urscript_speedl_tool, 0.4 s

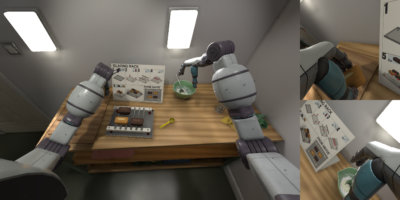R 240 444 599, 0 100 0, -43 0 90, 119, tips 21 -14 152, 30 130 154, 6 130 155. L -334 572 617, -1 100 1, 82 1 -57, 39, tips 21 -27 153, 34 -87 155, 9 -87 154. Base. Camera 726, 0 73 68, 100 0 0

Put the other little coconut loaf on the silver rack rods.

speedl(in_tool([0.000, 0.000, 0.000, 0.00, 0.00, 0.00]), a=5) # right
rq_move(0) # right
set_thumb([0.000, 0.000, 0.000]) # right
set_index([0.000, 0.000, 0.000]) # right
set_middle([0.000, 0.000, 0.000]) # right
speedl(in_tool([0.054, 0.275, 0.002, -0.01, 0.01, 0.96]), a=5) # left
rq_move(203) # left
set_thumb([0.000, 0.000, 0.000]) # left
set_index([0.000, 0.000, 0.000]) # left
set_middle([0.000, 0.000, 0.000]) # left
set_base([0.000, 0.000, 0.000])
